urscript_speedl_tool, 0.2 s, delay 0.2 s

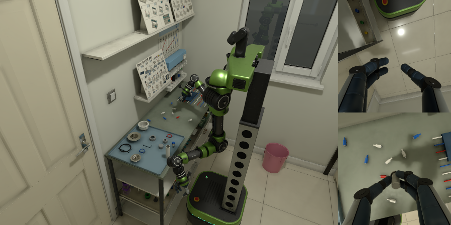R 111 1035 1738, -31 92 23, 57 -2 82, 6, tips 0 -13 145, 12 10 146, -12 10 147. L 81 1216 895, 0 100 0, 68 0 -73, 26, tips 0 22 146, 12 -21 146, -12 -21 146. Base. Camera 1980, 0 56 83, 100 0 0

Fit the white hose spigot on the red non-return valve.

speedl(in_tool([0.165, 0.238, 0.028, -0.18, -0.15, 0.52]), a=5) # right
rq_move(255) # right
set_thumb([0.000, 0.000, 0.000]) # right
set_index([0.000, 0.000, 0.000]) # right
set_middle([0.000, 0.000, 0.000]) # right
speedl(in_tool([0.000, 0.000, 0.000, 0.00, 0.00, 0.00]), a=5) # left
rq_move(202) # left
set_thumb([0.000, 0.000, 0.000]) # left
set_index([0.000, 0.000, 0.000]) # left
set_middle([0.000, 0.000, 0.000]) # left
set_base([0.000, 0.000, 0.00])
